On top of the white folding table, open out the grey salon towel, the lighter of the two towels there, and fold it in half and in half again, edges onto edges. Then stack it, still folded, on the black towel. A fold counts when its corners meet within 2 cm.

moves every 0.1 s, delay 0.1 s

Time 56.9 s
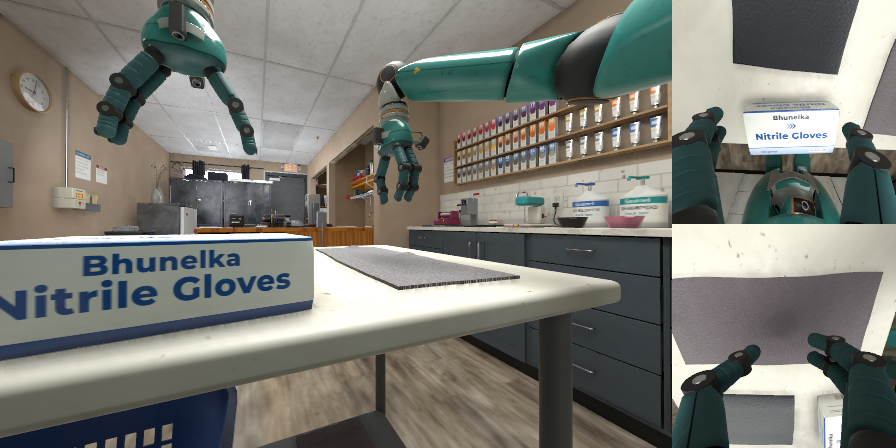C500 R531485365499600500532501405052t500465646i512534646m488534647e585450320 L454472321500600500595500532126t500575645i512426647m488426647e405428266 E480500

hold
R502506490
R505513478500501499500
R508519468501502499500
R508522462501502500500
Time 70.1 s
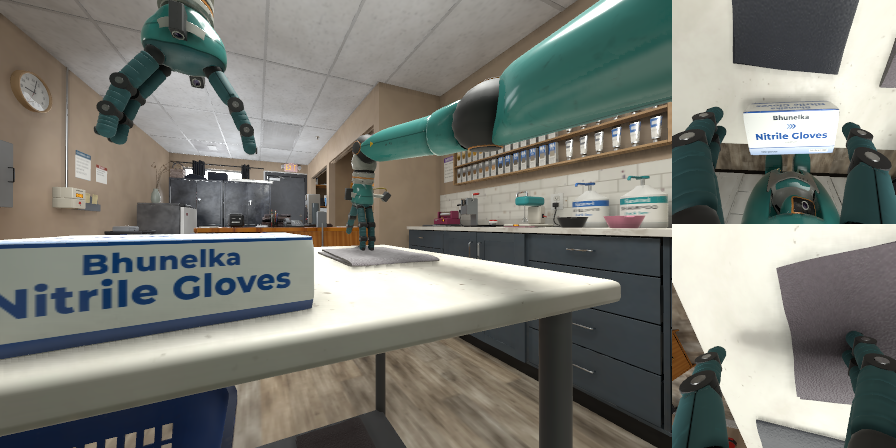C500 R516507409491596525524526407126t500425646i512574647m488574646e556462329 L454472321500600500595500532126t500575645i512426647m488426647e405428266 E480500

R502474487498500499500i500501500m500501500
R504477478494500498500i500502499
R505485469489500497500
R505494463486500496500
R505498465487500495500
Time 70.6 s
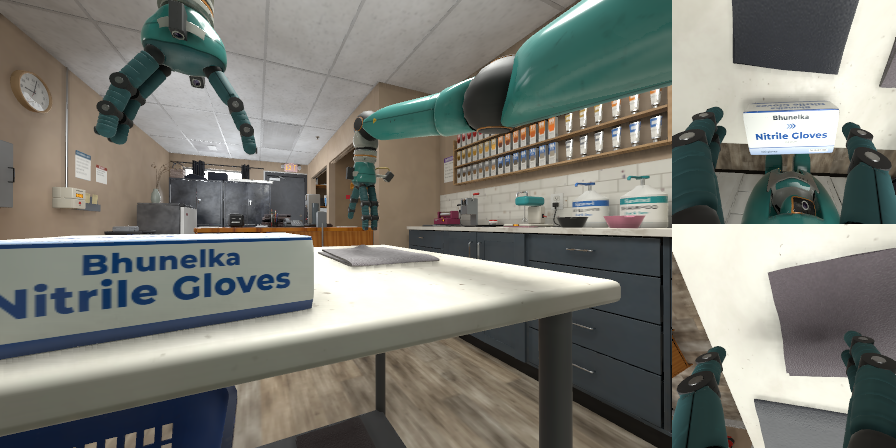C500 R517495400493598518524519405126t500425646i512574647m488574647e559456328 L454472321500600500595500532126t500575645i512426647m488426647e405428266 E480500

R505500471490500496500
R504500478492500497500
R503501485494500498500
R501500492
R500500498498500500500
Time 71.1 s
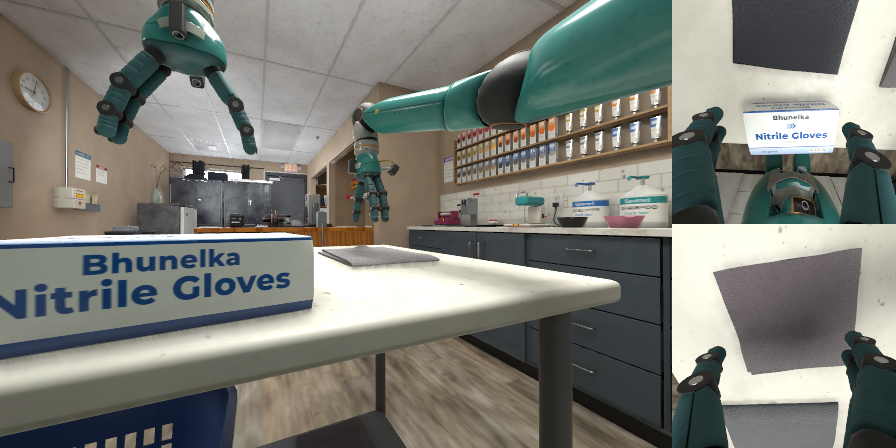C500 R520495385500600501525501403126t500425646i512574646m488574647e563455327 L454472321500600500595500532126t500575645i512426647m488426647e405428266 E480500

hold
hold
R499515498501497500500
R499529496501495500500e513510501
R500534497500495500500
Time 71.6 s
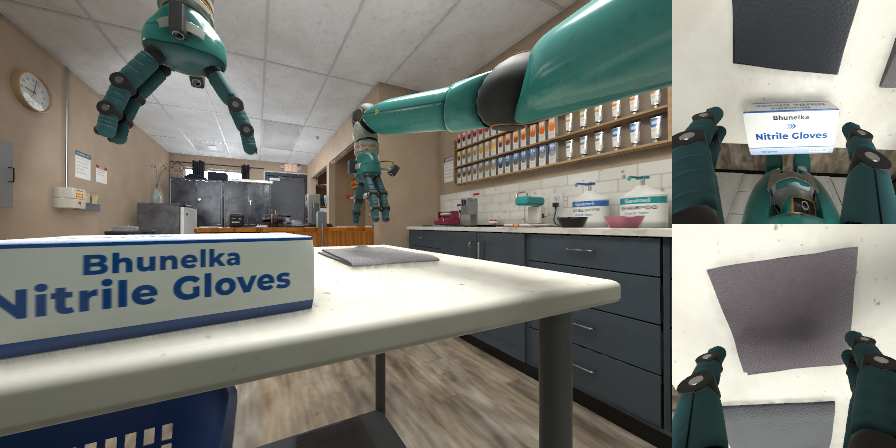C500 R520497384500600500527500404126t500425646i512574646m488574647e564456327 L454472321500600500595500532126t500575645i512426647m488426647e405428266 E480500

R499530497500495500500
R499519497
R500506499
R500500500500499500500
hold
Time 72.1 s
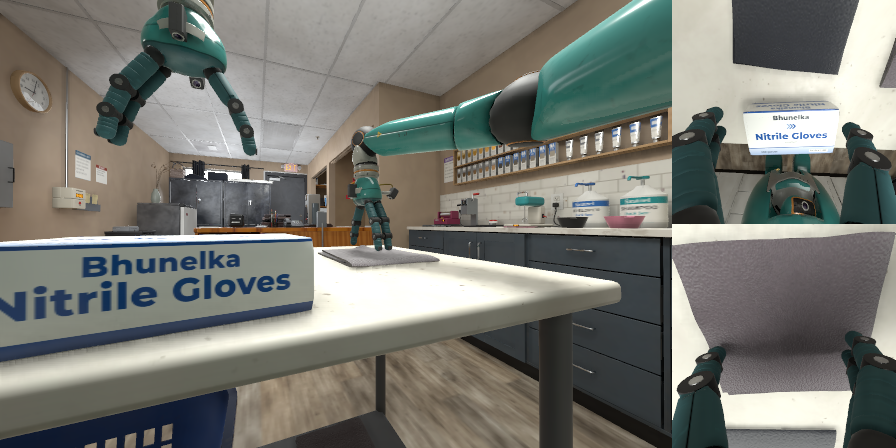C500 R519510382500600500533500406126t500425646i512574646m488574647e568461328 L454472321500600500595500532126t500575645i512426647m488426647e405428265 E480500

hold
R500500500
R500502500
R500505500
R500506500
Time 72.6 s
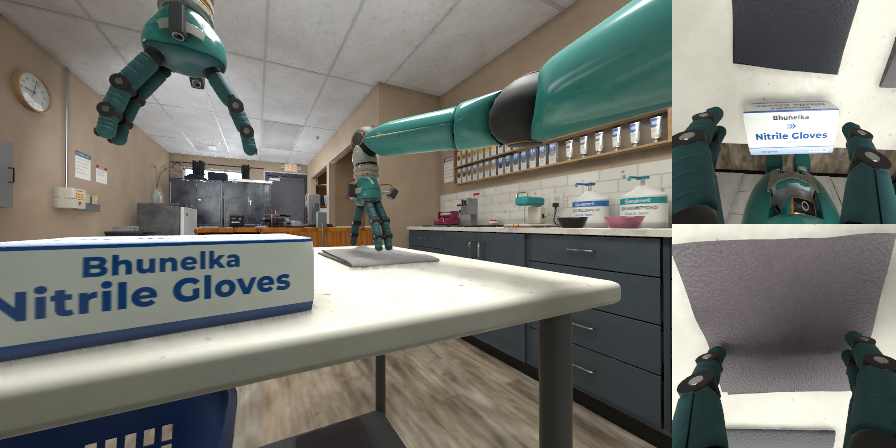C500 R519510383500600500534500406126t500425646i512574646m488574647e568461328 L454472321500600500595500532126t500575645i512426647m488426647e405428265 E480500

R500506500
R500506500
R500505500
R500505500501501501500
R500506500
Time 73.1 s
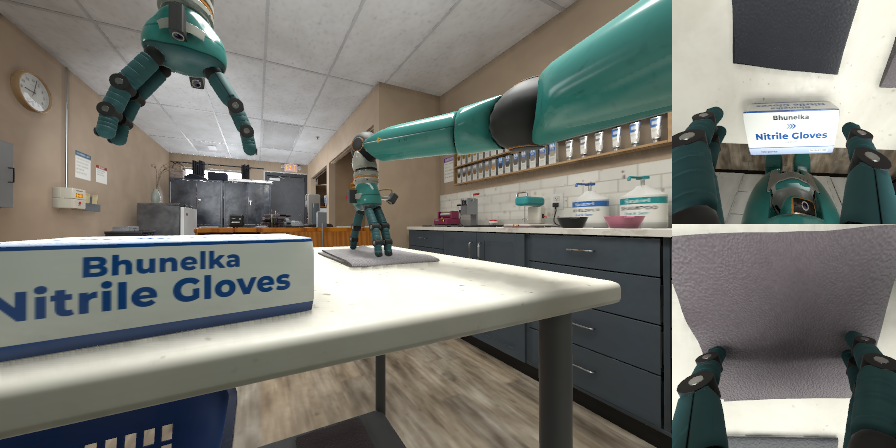C500 R519513382500600500534500406126t500425646i512574646m488574647e569463328 L454472321500600500595500532126t500575645i512426647m488426647e405428265 E480500

R501506500500500500500
R500500500
hold
hold
Ri500499501
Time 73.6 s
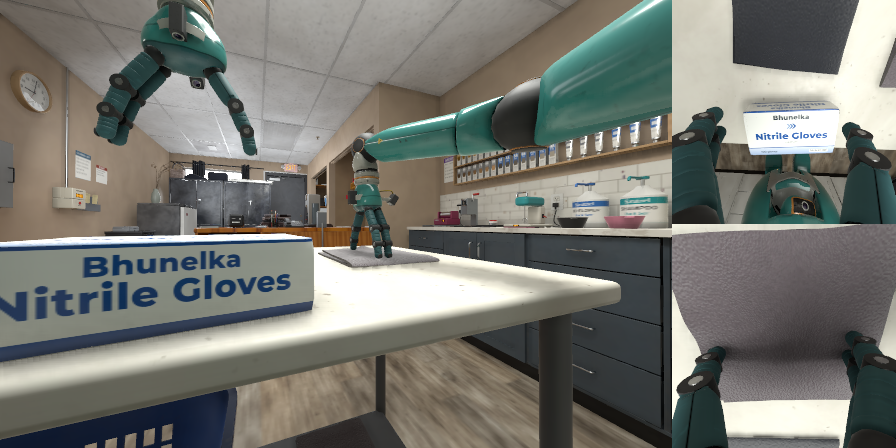C500 R519514382500600500533500406126t500425645i512575646m488574647e569463328 L454472321500600500595500532126t500575645i512426647m488426647e405428266 E480500

hold
hold
R501501500500501500500i500499500
R503501496500505500500
R506502492500510500500m500499499
R510502487500514500500
